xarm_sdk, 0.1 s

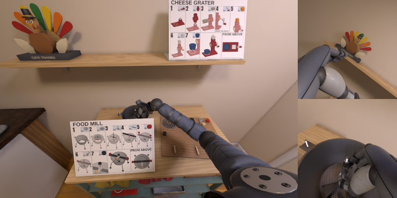R 640 -149 129, 7 48 -88, 99 -10 3, 14, tips 15 27 124, 15 67 125, 6 44 65, -10 41 59, -22 40 53. L 373 330 550, 59 -80 -10, -78 -53 -33, 96, tips 15 12 123, 21 -106 124, 4 -106 125, -13 -107 122, -28 -104 102. Base. Camera 131 -34 646, 75 -31 -58, -39 -92 0
right.set_servo_cartesian([640.4, -149.4, 129.3, 177.9, -28.8, 85.4])
right.set_gripper_position(123)
right.move_thumb(15.4, 26.6, 124.2)
right.move_index(15.4, 67.2, 125.4)
right.move_middle(6.4, 43.9, 65.3)
right.move_ring(-9.9, 41.5, 58.7)
right.move_little(-22.0, 40.3, 53.5)
left.set_servo_cartesian([372.9, 329.5, 550.0, -106.8, -69.5, -127.8])
left.set_gripper_position(850)
left.move_thumb(15.0, 12.0, 123.1)
left.move_index(21.1, -105.6, 124.2)
left.move_middle(4.0, -106.2, 125.3)
left.move_ring(-12.6, -106.9, 121.5)
left.move_little(-28.1, -104.4, 102.2)
base.move(0.0, 0.0, 0.0)

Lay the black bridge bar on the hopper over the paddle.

right.set_gripper_position(144)
right.move_thumb(15.1, 25.1, 124.2)
right.move_index(15.3, 68.8, 125.4)
right.move_middle(6.4, 43.9, 69.3)
right.move_ring(-10.0, 40.5, 63.4)
right.move_little(-21.0, 40.3, 56.5)
left.set_servo_cartesian([372.9, 329.5, 550.1, -106.8, -69.5, -127.8])
